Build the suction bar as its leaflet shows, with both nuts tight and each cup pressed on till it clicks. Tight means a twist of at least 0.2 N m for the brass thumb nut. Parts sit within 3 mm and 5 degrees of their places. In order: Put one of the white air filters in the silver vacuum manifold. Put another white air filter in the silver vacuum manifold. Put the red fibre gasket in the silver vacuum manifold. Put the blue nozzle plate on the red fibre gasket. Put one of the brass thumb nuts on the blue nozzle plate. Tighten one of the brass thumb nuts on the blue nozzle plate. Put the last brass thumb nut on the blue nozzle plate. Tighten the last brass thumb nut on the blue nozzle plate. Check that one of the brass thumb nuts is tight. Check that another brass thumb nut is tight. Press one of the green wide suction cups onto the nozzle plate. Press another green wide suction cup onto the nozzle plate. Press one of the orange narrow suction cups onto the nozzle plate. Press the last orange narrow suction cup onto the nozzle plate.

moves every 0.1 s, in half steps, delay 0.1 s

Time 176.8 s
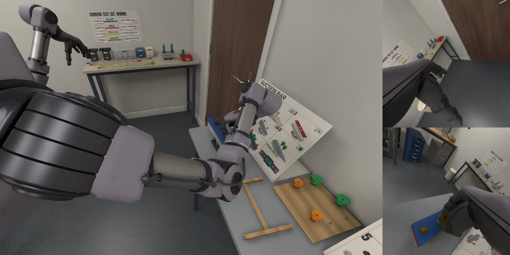C538 R544624395500600500423500563018t515529624i522564626m505561625r488543555l472540551e520596319 L363570475500600500464500407096t515512623i526395624m505394625r484394622l460398603e346581400

R499510503
R499510503
R501510502
R500508500
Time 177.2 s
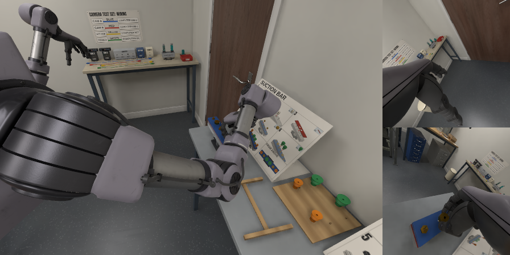C538 R544627395500600500422500563018t515529624i522564626m505561625r488543555l472540551e519596319 L363570475500600500464500407096t515512623i526395624m505394625r484394622l460398603e346581400

R500506500
R500506500
R500508500t501514496
R500508500
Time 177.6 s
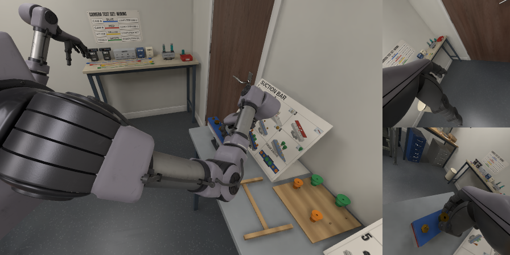C538 R544628395500600500422500563018t515529624i522564626m505561625r488543555l472540551e519597319 L363570475500600500464500407096t515512623i526395624m505394625r484394622l460398603e346581400

R500496500
hold
hold
R501494502
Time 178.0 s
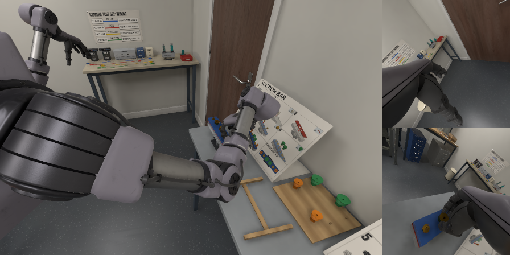C538 R544628395500600500422500563018t515529624i522564626m505561626r488543555l472540551e519597319 L363570475500600500464500407096t515512623i526395624m505394625r484394622l460398603e346581400

hold
hold
hold
hold
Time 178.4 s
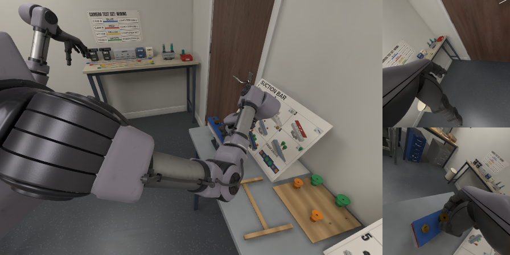C538 R544628395500600500422500563018t515529624i522564626m505561625r488543555l472540551e519597319 L363570475500600500464500407096t515512623i526395624m505394625r484394622l460398603e346581400

hold
R500502500
hold
R500502500
R500504500
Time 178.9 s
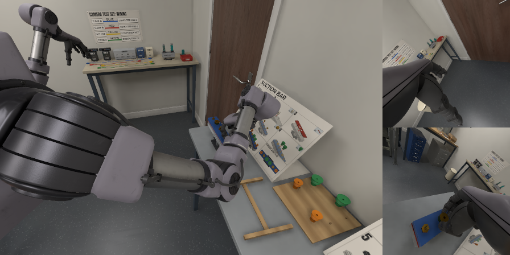C538 R544628395500600500422500563018t515529624i522564626m505561625r488543555l472540551e519597319 L363570475500600500464500407096t515512623i526395624m505394625r484394622l460398603e346581400

hold
R500502500
R500504500
R500506500
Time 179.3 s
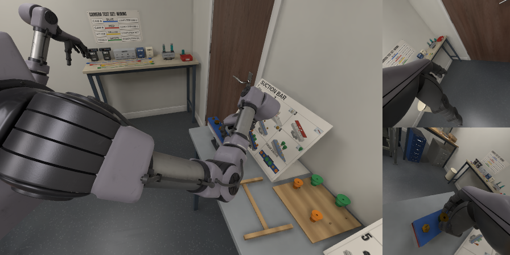C538 R544629395500600500422500563018t515529624i522564626m505561625r488543555l472540551e519597319 L363570475500600500464500407096t515512623i526395624m505394625r484394622l460398603e346581400

R500506500
R500500500t500514496i499491497m500495498
hold
hold
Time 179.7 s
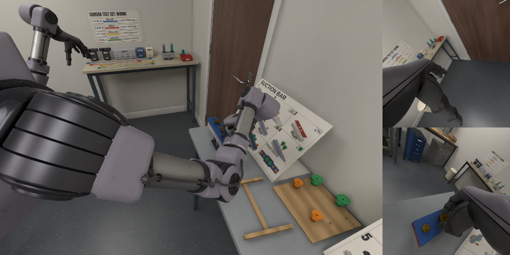C538 R544629395500600500422500563018t514529624i522564625m505561625r488543555l472540551e519597319 L363570475500600500464500407096t515512623i526395624m505394625r484394622l460398603e346581400

hold
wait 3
R499502498500504500500t502523492i499487496m500491496r500500501
R498504497498514501500t504533486i499481493m500486493
R498506497498550501500t505533486
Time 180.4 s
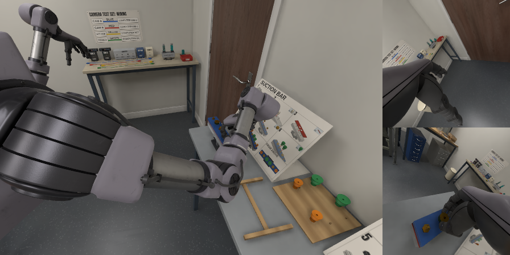C538 R544629395500600500424500565017t513530624i522563625m505561625r488543556l472540551e519598317 L363570475500600500464500407096t515512623i526395624m505394625r484394622l460398603e346581400

R498504497500588500500t506534486i498481493m500485493
R498504497500606500500
R497504499500610500500
R498504501500608500500t506532486r500500499
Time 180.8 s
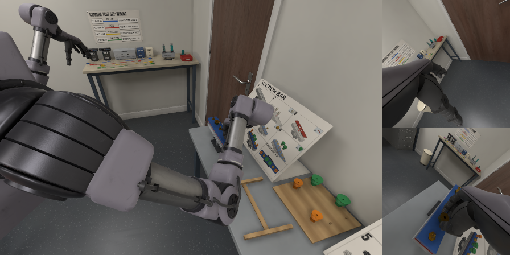C538 R544629395500600499478501598016t513531624i522563625m505561625r488543556l472540551e512607305 L363570475500600500464500407096t515512623i526395624m505394625r484394622l460398603e345581400

R498504501500610500500t506530488i499482494m500487494
R498504501499608498500t506529488i499483494
R498504501499610498500t506528489i499484494m500488495
R501504502499608498500m500489495
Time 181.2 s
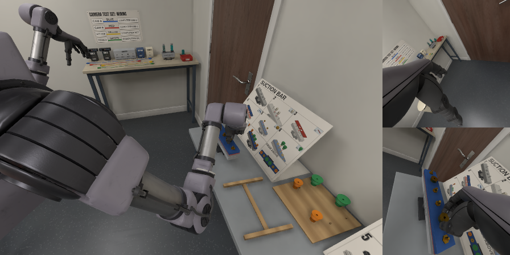C538 R544629395499600500557501582017t513530624i522563625m505560625r488543555l472540551e493615312 L363570475500600500464500407096t515512623i526395624m505394625r484394622l460398603e346581400

R501504502499610498500t506527490i499485495
R499504503499610498500m500491496
R499504503499602498500t504521493i499489496m500493497
R499504503499562498500t501507498i500496499m500497499
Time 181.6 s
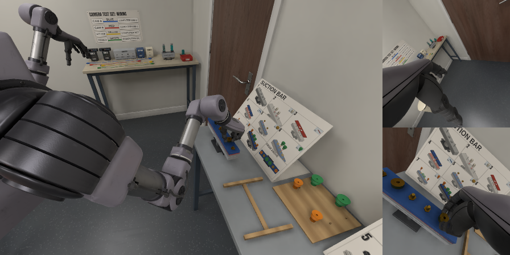C538 R544629395499600501599501515017t514529624i522562625m505560625r488543555l472540551e481612328 L363570475500600500464500407096t515512623i526395624m505394625r484394622l460398603e346581400

R501504502497514499500t500499500i500501500m500501500
R499504503497456499500
R498504501500412500500t501500500i500501500m500501500
R499502498500394500500i500501500
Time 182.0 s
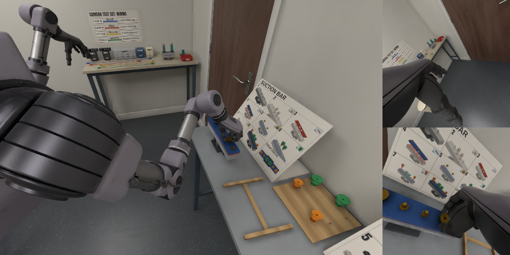C538 R544630395500600500598501521021t513527624i522564625m505562625r488543555l472540551e483613323 L363570475500600500464500407096t515512623i526395624m505394625r484394622l460398603e346581400

R499500498500388500500t500498500i500503500m500502500
R498498501503388501500t500495500i501507500m500508500r500499503l500499502
R497498499503390501500t501494500m500511500r500497506l500499504
R499498498501390502500t501497500m500507500r500498507l500499505
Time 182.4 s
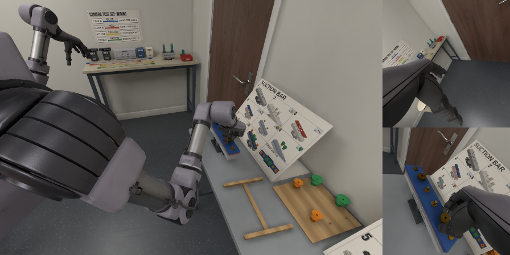C538 R544630395501600499551500586030t514523624i522569625m505567625r488542557l472539552e499614308 L363570475500600500464500407096t515512623i526395624m505394625r484394622l460398603e345581400

R499498498501390502500t501500500i500501500m500502500r500499506l500499505
R502498499502390503500r500500504l500499504
R502498499501390504500t501504500i500498500r500500503l500499503
R502498499499390503500t500506500i499494500m500496500
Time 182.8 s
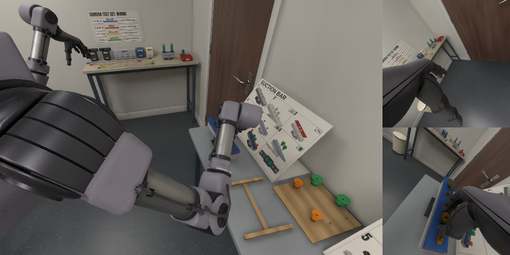C538 R543630395501600499470501595034t515522624i523571626m505572625r489540565l473538558e516604307 L363570475500600500464500407096t515512623i526395624m505394625r484394622l460398603e346581400

R502496499501400502500
R500496500501434502500t500505500i499494500m500496501
R500498500499474503500t500504500m500496500
Rt500499500m500495500
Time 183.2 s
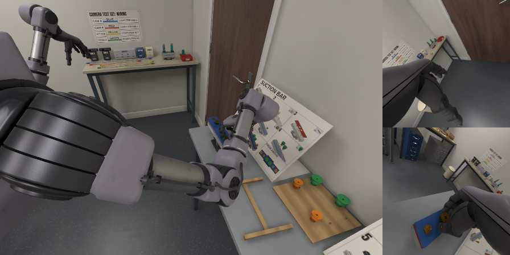C538 R544629395500600501422500562024t515527625i522565626m505567626r489540566l473537559e519597318 L363570475500600500464500407096t515512623i526395624m505394625r484394622l460398603e346581400

R500500500498510501500t501512497i499493498m500495498r500500499l500500499
R500502500499550498500t503524492i499488496m500492496r500500497l500500498
R500502500499590498500t503527490i499487495m500491495l500500497
R497500499500606500500t503523492i499488496m500494497r500500497
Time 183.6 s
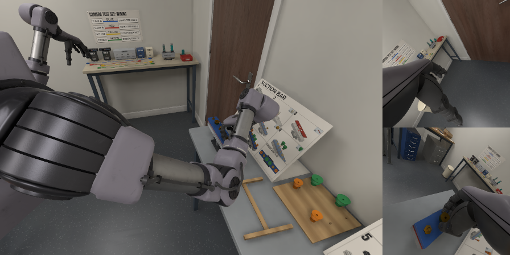C538 R544630395501600499439501580018t514530624i522564625m505563624r489540564l473537558e517602310 L363570475500600500464500407096t515512623i526395624m505394625r484394622l460398603e346581400

R498500501501610502500t504521493i499487496m500492498r500500497l500500498
R499500503502608499500l500500498
R499500503502610499500t504519494m500493498r500500497l500500498
R499500503500612500500t503518495i499489497m500495498l500501498
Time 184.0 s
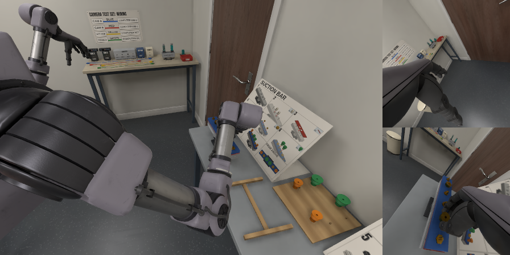C538 R544630395499600499507501600018t514530624i522564625m505563624r489540561l473537555e509609304 L363570475500600500464500407096t515512623i526395624m505394625r484394622l460398603e345581400

R502500503499610498500t503515495i499491497m500496498r500501497l500501498
R502500503499612498500t503514496i499492498m500497499l500501498
R501500502499612498500t502513497m500499500r500501498l500501498
R503500501496610498500r500501499
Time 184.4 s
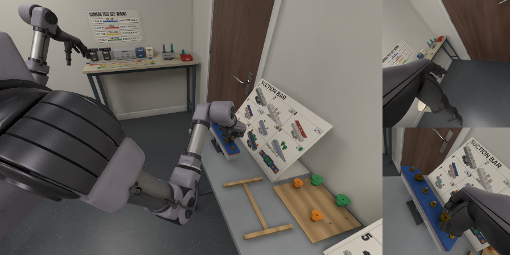C538 R544630395499600501585501553019t515529624i522563625m505562624r488541557l473539552e485615319 L363570475500600500465500407096t515512623i526395624m505394625r484394622l460398603e346581400

R501500502496602498500r500501499l500501499
R501500502496566498500t502512496i499494498r500501499l500501499
R503500501499522498500t503511497m500499499
R502500499499504498500t503510498i500495499
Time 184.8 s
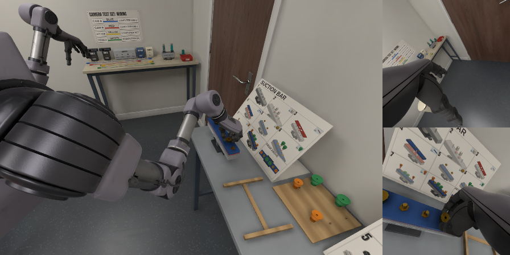C538 R544630395500600501600500497019t514528624i522563625m505563625r488543556l472540551e481611330 L363570475500600500464500407096t515512623i526395624m505394625r484394622l460398603e346581400

Rt504512497i500494498
Rt503516496i499493498m500498500
Rt502512497i499494498
R503500501t501504500i500498500m500499500
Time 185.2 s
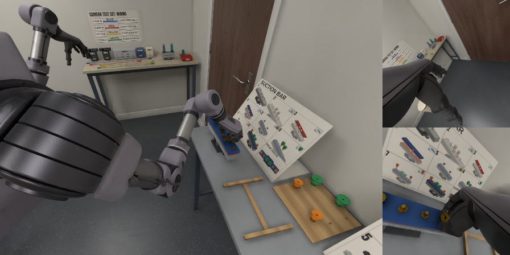C538 R544630395500600500600500496019t515529624i522563625m505563624r488543556l472540551e480611330 L363570475500600500464500407096t515512623i526395624m505394625r484394622l460398603e346581400

R503500501498490501500t500499500i500501500m500501499
R501500502498450501500
R500502500500412500500t500500499i500501500m500502500
R499502498501394502500t500500499i500502500
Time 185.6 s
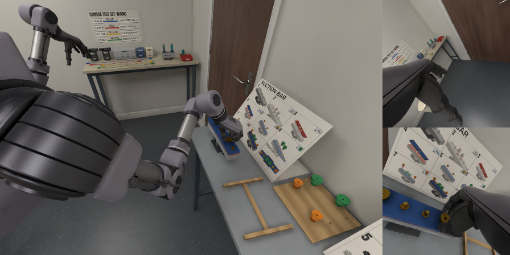C538 R544630395500600499598500522023t515527625i522564625m505564624r488543556l472540551e483614323 L363569475500600500464500407096t515512623i526395624m505394625r484394622l460398603e346581400

R499500498501392502500t500497500i500503500m500503500
R500498500503388501500t500494500i501507500m500506500r500499503l500499502
R499498498503388501500m500505501r500499505l500499504
R499498498501390502500t500498500m500504501r500499505l500499504
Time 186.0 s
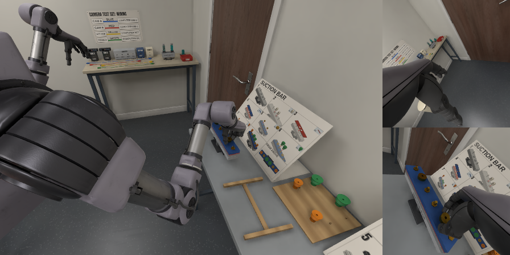C538 R544630395500600499551501586032t515523624i522570626m505569624r488542557l472539552e499614308 L363570475500600500464500407096t515512623i526395624m505394625r484394622l460398603e346581400

R499498498501388502500i500501500r500499506l500499505
R499498498502388503500r500499505l500499504
R502498499502390503500t500503500i500497500m500499500r500499504l500499504
R502498499501392502500t500505500i499494500m500495500
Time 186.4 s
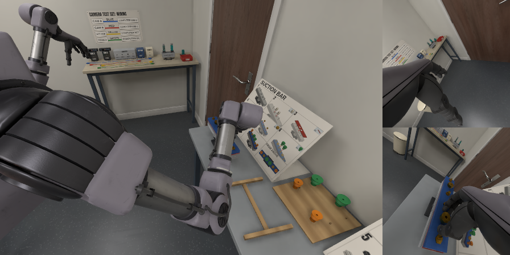C538 R544630395501600499470501595035t515522624i523572626m505571625r489541564l473538558e516604307 L363570475500600500464500407096t515512623i526395624m505394625r484394622l460398603e346581400

R500496500501398502500t500505500i499494500
R498496501502434503500t500504500i499494500m500495500
R500498500499472503500t500504500m500495500
R501502497498494501500t500504500
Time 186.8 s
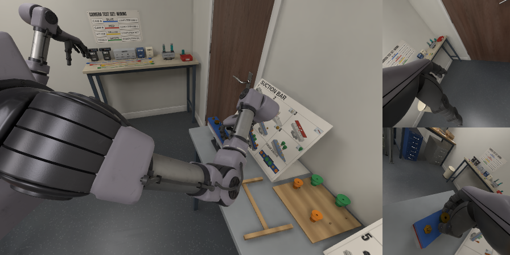C538 R544630395500600501422499562023t515527624i522565626m505565625r489540566l473538559e519597318 L363569475500600500464500407096t515512623i526395624m505394625r484394622l460398603e346581400

R500500500500510500500t501506498i500495498m500498499
R500502500500550500500t502518494i499489496m500493496r500500498l500500498
R500502500497590499500t503525491i499485495m500489495r500500497
R497500499500608500500t503523492m500491497r500500497l500500497
